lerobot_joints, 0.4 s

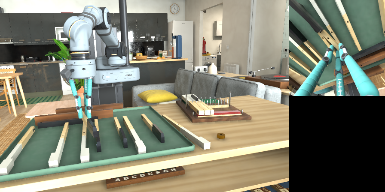R joints -6 39 53 62 -22 77 125, 620 -239 80, 0 -1 -100, 2 -100 1, 20. Torso joints 720. Base. Camera 1402 -347 303, -89 40 -21, 41 91 -4
{"j1.pos": -6.5, "j2.pos": 38.7, "j3.pos": 53.1, "j4.pos": 61.8, "j5.pos": -22.0, "j6.pos": 76.6, "j7.pos": 125.3, "grip.pos": 16, "t1.pos": 719.5, "forward.pos": 0.0, "left.pos": 0.0, "turn_left.pos": 0.0}

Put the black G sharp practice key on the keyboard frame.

{"j1.pos": -12.8, "j2.pos": 40.5, "j3.pos": 46.0, "j4.pos": 71.8, "j5.pos": -20.4, "j6.pos": 73.0, "j7.pos": 113.6, "grip.pos": 8, "t1.pos": 719.5, "forward.pos": 0.0, "left.pos": 0.0, "turn_left.pos": 0.0}
